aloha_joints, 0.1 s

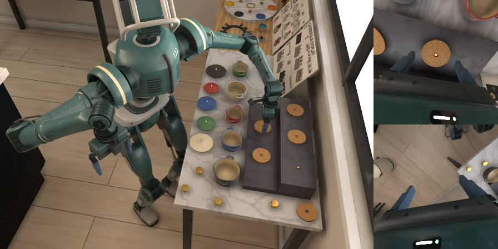R joints 44 93 -11 126 -67 115 -140, 275 -381 350, 0 0 -100, 0 100 0, 110. L joints 48 61 -59 103 70 -87 69, 432 331 72, 0 0 -100, -54 84 0, 98. Torso joints 428. Base. Camera 856 -675 1216, -45 49 -75, 73 68 1
[0.837, 1.071, -1.026, 1.789, 1.223, -1.521, 1.203, 0.89, 0.761, 1.625, -0.188, 2.199, -1.174, 1.999, -2.451, 1.00, 0.428, 0.000, 0.000, 0.000]

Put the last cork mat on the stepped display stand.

[0.900, 1.073, -0.990, 1.826, 1.272, -1.617, 1.225, 0.89, 0.761, 1.626, -0.188, 2.199, -1.175, 1.998, -2.452, 1.00, 0.428, 0.000, 0.000, 0.000]
